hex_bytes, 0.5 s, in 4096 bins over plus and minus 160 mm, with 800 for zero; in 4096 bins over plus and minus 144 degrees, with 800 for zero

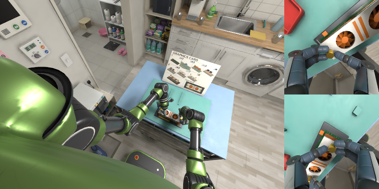R 303 881 322, 0 100 -1, 15 -1 -99, 14, tips 0 -18 129, 12 14 131, -12 14 131. L 155 882 395, 1 100 1, 34 0 -94, 11, tips 0 14 129, 12 -14 130, -12 -15 131. Base. Camera 956, 0 85 53, 100 0 0

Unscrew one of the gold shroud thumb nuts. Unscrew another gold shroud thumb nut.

7E581080D8027FD555F4780084F7D88007C97DC8007CB7E68167F58067FD7FF55BFFF8007977B68008447D18008567C9800800800
